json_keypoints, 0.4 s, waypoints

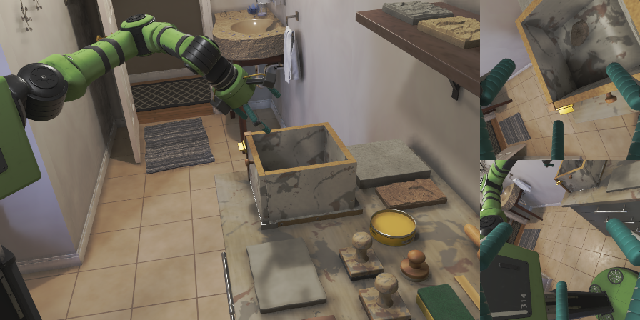R 352 -58 1312, -6 93 -37, 97 -3 -24, 102. L 378 571 1152, 22 59 -78, 67 -67 -31, 100. Camera 945 -202 1594, -56 66 -50, 79 61 -8
{"right": {"points": [358.7, -169.1, 1356.0, 292.3, -55.8, 1326.6, 410.8, -59.5, 1297.9]}, "left": {"points": [350.7, 501.1, 1245.2, 417.7, 531.0, 1132.9, 337.4, 611.8, 1170.5]}}

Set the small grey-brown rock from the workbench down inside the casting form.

{"right": {"points": [359.4, -168.4, 1356.0, 293.2, -55.0, 1326.5, 411.7, -58.9, 1297.7]}, "left": {"points": [343.2, 490.9, 1247.2, 410.9, 523.8, 1136.1, 329.6, 603.0, 1174.9]}}
